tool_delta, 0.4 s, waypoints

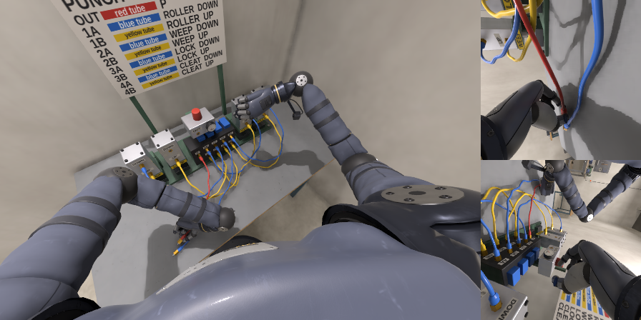R -5 411 469, -71 50 49, -57 0 -82, 12, tips 15 28 124, 15 66 125, 7 44 75, -10 40 66, -21 39 60. L -223 684 73, -50 64 -59, 76 0 -65, 1, tips 15 -33 124, 17 -56 125, 7 -44 71, -10 -40 64, -21 -39 57. Base. Camera 701, 0 85 53, 100 0 0

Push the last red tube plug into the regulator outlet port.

R500500500500500500499t501500500i500500500m500500500r500500500l500500500 L496500496500500500499t502484495i502516494m500500495r500500495l501499497 B500500500
